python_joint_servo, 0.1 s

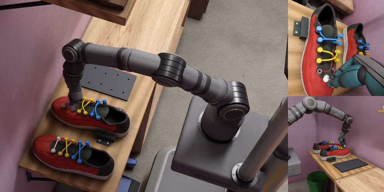R joints -21 51 -28 66 43 74 -147, 575 82 101, 38 -15 -91, -57 74 -36, 0, tips 13 33 106, 14 45 106, 5 37 60. Torso joints 458. Base. Camera 217 901 1515, 7 -54 -84, -95 -30 11
arm.servo_j([-0.359, 0.897, -0.494, 1.145, 0.745, 1.291, -2.558])
arm.gripper.move(0.000)
arm.move_thumb(0.013, 0.033, 0.106)
arm.move_index(0.014, 0.045, 0.106)
arm.move_middle(0.005, 0.037, 0.060)
torso.move(0.458)
base.move(0.000, 0.000, 0.000)

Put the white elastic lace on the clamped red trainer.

arm.servo_j([-0.378, 0.875, -0.507, 1.206, 0.728, 1.254, -2.558])
arm.move_thumb(0.013, 0.042, 0.103)
arm.move_index(0.015, 0.039, 0.104)
